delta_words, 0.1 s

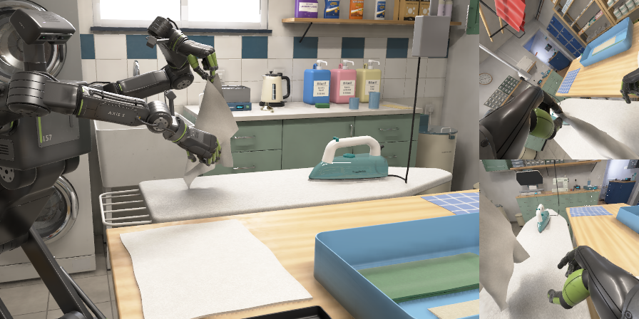R -96 325 1329, 1 77 64, 100 0 -2, 30, tips 15 15 124, 15 78 126, 6 44 74, -10 40 66, -21 39 60. L -88 116 1486, 38 92 3, -85 33 42, 0, tips 10 -44 121, 19 -50 122, 7 -45 63, -10 -43 56, -22 -42 51. Camera 462, 0 24 97, 100 -1 0

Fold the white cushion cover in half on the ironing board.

R right 0 close 1t500500500i500500499m500500499r500500500l500500500 L left 4 up 2 near 2 tipaway 8 cw 3 tipright 1t508489497i501511495m500500500r500500500l500501501
